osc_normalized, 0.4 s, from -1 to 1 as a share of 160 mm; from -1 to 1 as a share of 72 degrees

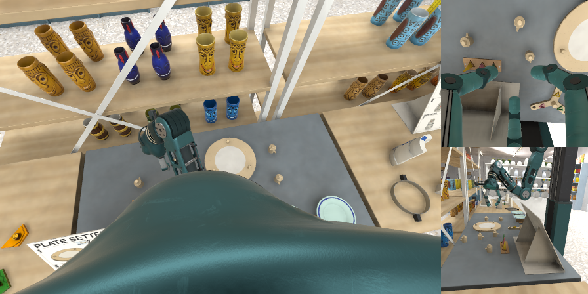R 403 127 253, 2 3 -100, -42 -91 -4, 52, tips 0 -34 152, 30 17 153, -30 17 152. Base. Camera 92 -10 884, 44 -8 -89, -17 -99 0

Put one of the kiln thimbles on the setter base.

[-0.101, -0.186, -0.616, -0.004, 0.011, -0.313, 0.30, 0.000, 0.000, 0.000, 0.000, 0.000, 0.000, 0.000, 0.000, 0.000, 0.000, 0.000, 0.000]
